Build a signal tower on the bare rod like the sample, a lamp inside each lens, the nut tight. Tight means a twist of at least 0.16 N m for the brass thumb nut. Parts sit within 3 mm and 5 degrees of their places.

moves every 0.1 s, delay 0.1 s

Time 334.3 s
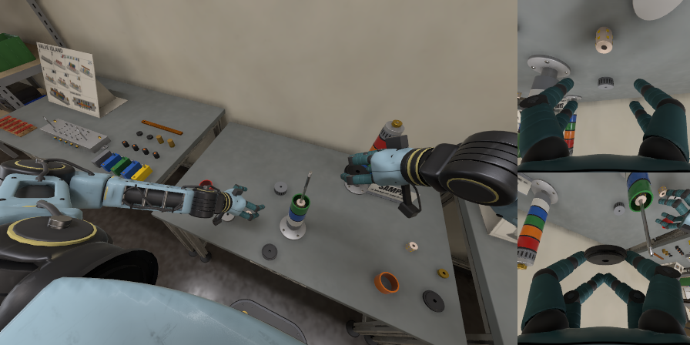C551 R553582325480573566405501470048t518470631i519535631m481506631r481494631e617557239 L491650339552573544435500576081t518548631i519452631m481452631r481548631e397572301

R453498508
R457500507501499501500
R463504505
R473507502t500507499i499489499m500492496r500508496
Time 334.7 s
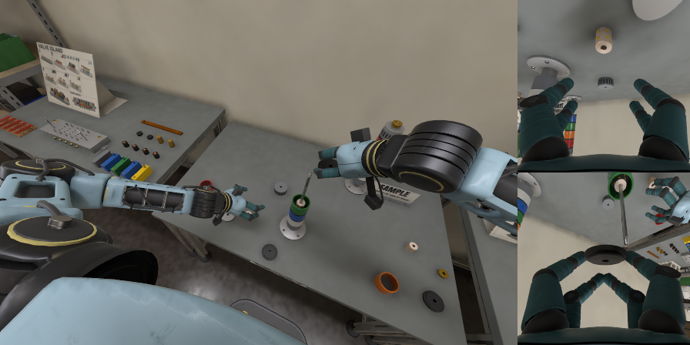C552 R537586325479573565405501469048t518470631i519535631m481506631r481494631e610562250 L490654337551573545434500575081t518548631i519452631m481452631r481548631e397577297

R485508500i499489499
R494507499t500506499i499490499r500507496
Ri499490499m500493497
Ri499490499
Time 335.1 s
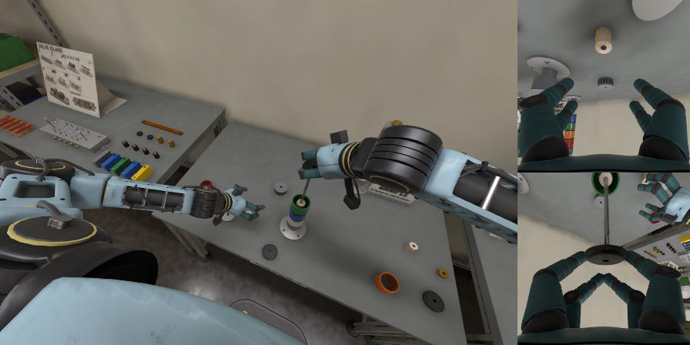C551 R532585328479572566405500469048t518470631i519535631m481506630r481494630e608559254 L492650339552573544435500576081t518548631i519452631m481452631r481548631e398573301

Ri499489499
Ri499489499
Ri499489499
Ri499490499
Ri499490499
R502500498i499490499
Ri499489499
R502500498i499489499
